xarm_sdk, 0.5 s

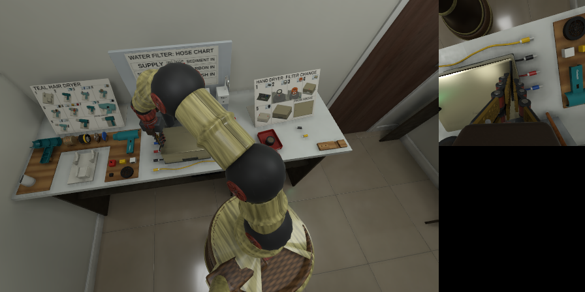R 638 142 164, 0 0 -100, 58 82 0, 4. Head -32 59. Camera 38 158 993, 44 -27 -86, -52 -85 0
arm.set_servo_cartesian([638.3, 141.5, 163.7, -179.8, -0.1, 144.8])
arm.set_gripper_position(23)
head.move(-31.6, 58.9)

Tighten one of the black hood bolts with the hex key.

arm.set_servo_cartesian([639.4, 141.7, 157.2, -179.8, -0.1, 144.8])
arm.set_gripper_position(0)
